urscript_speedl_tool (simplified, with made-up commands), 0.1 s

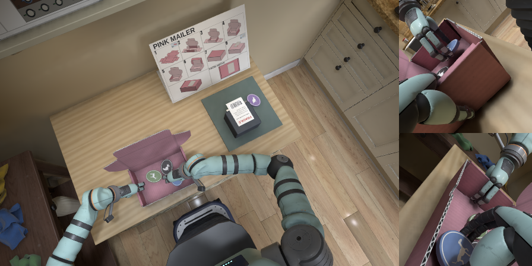R -100 1032 89, 0 100 0, -99 0 -16, 48, tips 13 8 104, 18 68 105, 3 69 105. L -270 1053 39, 2 100 1, -89 2 -46, 5, tips 13 -46 103, 18 -63 105, 4 -65 105. Base. Camera 1940, 0 96 27, 100 0 0

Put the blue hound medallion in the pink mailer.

right: speedl(in_tool([-0.004, 0.006, 0.052, 0.00, 0.00, 0.00]), a=5)
right: rq_move(149)
right: set_thumb([0.000, 0.000, 0.000])
right: set_index([0.000, 0.000, 0.000])
right: set_middle([0.000, 0.000, 0.000])
left: speedl(in_tool([0.000, 0.000, 0.000, 0.00, 0.00, 0.00]), a=5)
left: rq_move(255)
left: set_thumb([0.000, 0.000, 0.000])
left: set_index([0.000, 0.000, 0.000])
left: set_middle([0.000, 0.000, 0.000])
set_base([0.000, 0.000, 0.00])
